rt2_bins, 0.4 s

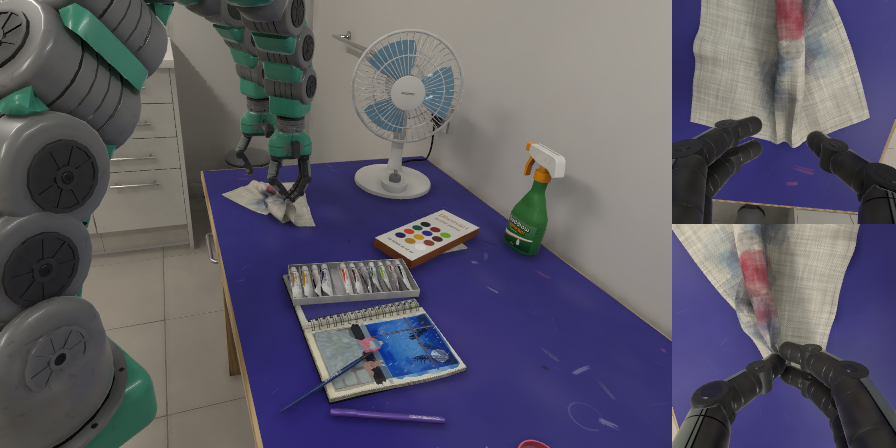R 644 -26 65, 0 0 -100, 87 -50 0, 0, tips 0 -7 146, 12 4 147, -12 4 146. L 710 130 61, 1 -1 -100, -87 50 -1, 38, tips 0 28 145, 12 -27 147, -12 -27 147. Camera -11 -615 498, 71 50 -50, 60 -80 7

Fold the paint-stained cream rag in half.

0 128 128 128 128 128 128 255 128 128 128 128 128 128 128 128 128 133 129 100 128 128 121 167 128 130 128 128 126 128 128 126 128
